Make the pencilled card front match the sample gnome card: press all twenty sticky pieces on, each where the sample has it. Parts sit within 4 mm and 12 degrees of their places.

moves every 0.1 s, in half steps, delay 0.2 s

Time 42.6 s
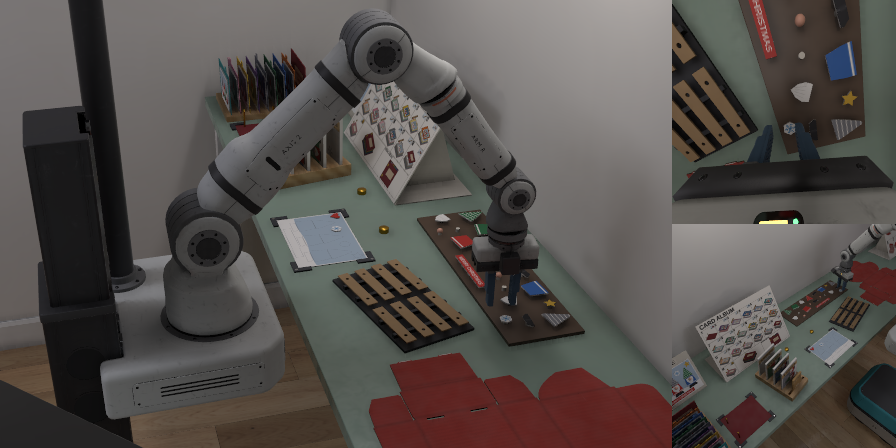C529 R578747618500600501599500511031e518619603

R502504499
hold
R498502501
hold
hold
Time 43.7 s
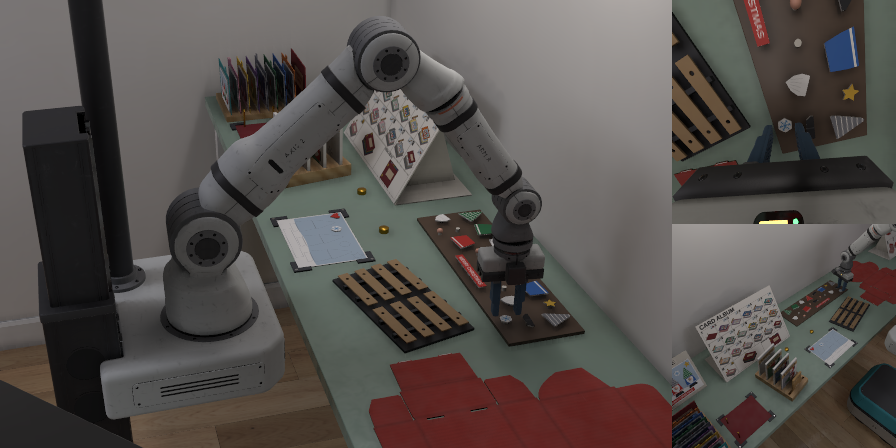C529 R578752618500600500599500511031e520622604

R500508500
hold
hold
R500500500500500500487
hold
hold
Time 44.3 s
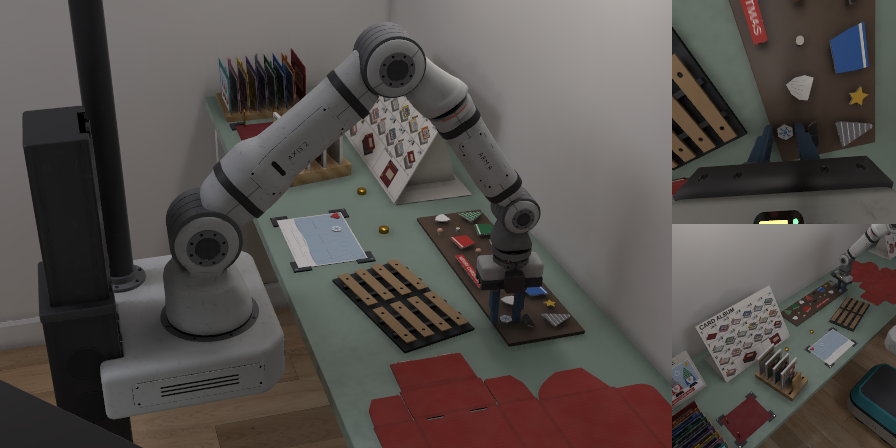C529 R578755618500600500599500511031e521623604

hold
hold
hold
hold
R500486500
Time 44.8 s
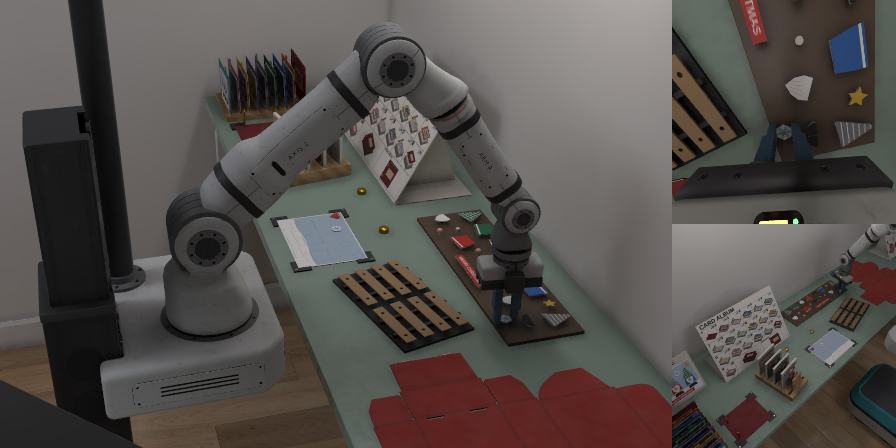C529 R578755618500600500599500511020e521623604

R498472501
R488472511500502500500
R473482526498504501500
R456490545498506501500
R440494560500508500500
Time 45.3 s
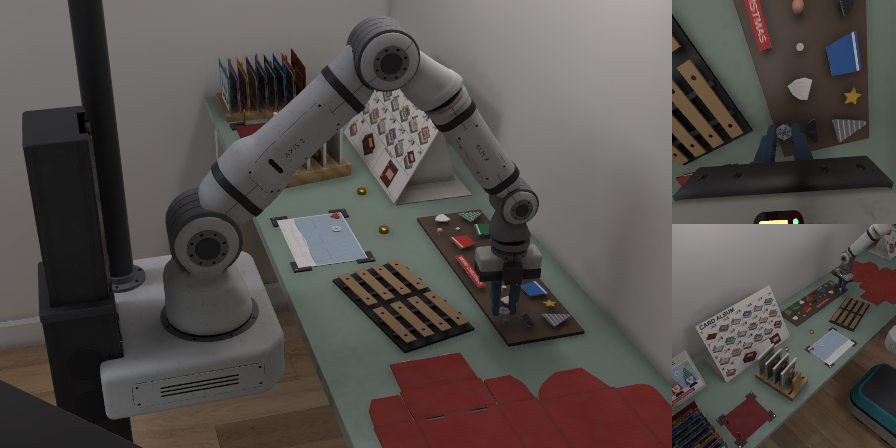C529 R576750620500600500600500509020e518620605

R430496572502510499500
R425498580500510500500
R420500583501510502500
R419500581501510502500
R419500581501512502500
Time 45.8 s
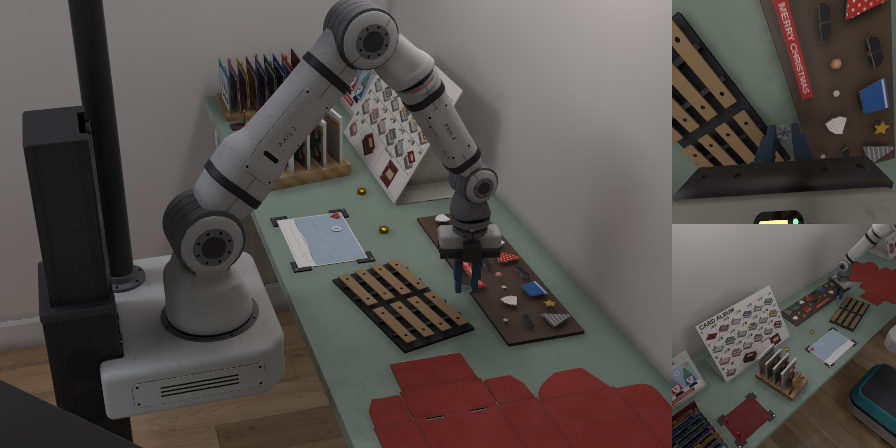C529 R558749639500600499600500501020e508615616

R420500583500512500500
R420500583500510500500
R420500583503510501500
R419500581503510501500
R421500580501512502500
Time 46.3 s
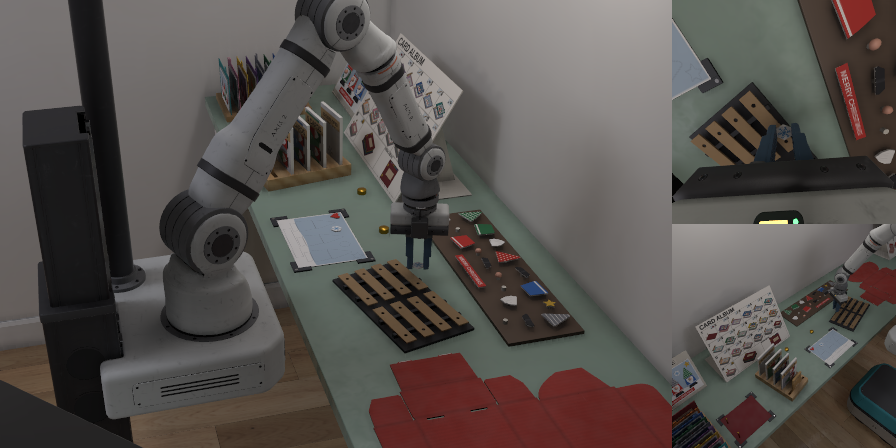C529 R537749660500600499600500491020e497612628

R420498583501512502500
R420500583501510502500
R422500579501510502500
R428500573501510502500
R441504562503508501500
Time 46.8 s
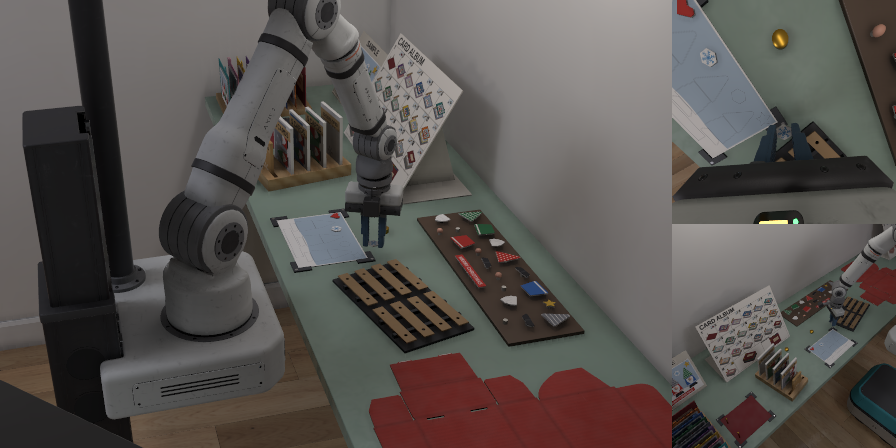C529 R516749681500600499598500481020e486613640

R455512547503506501500
R472518529
R485522515500502500500
R494518506
R498512501
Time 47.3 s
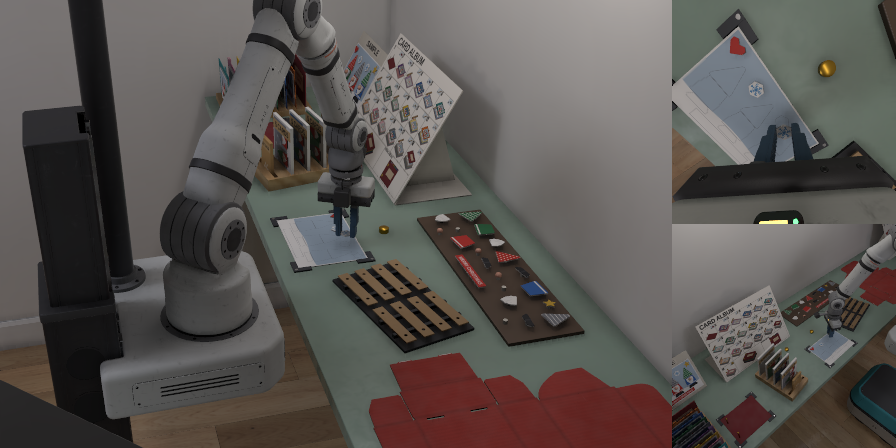C529 R505753692500600500597500476020e481616647

hold
R502502499
hold
R500500500
hold
hold
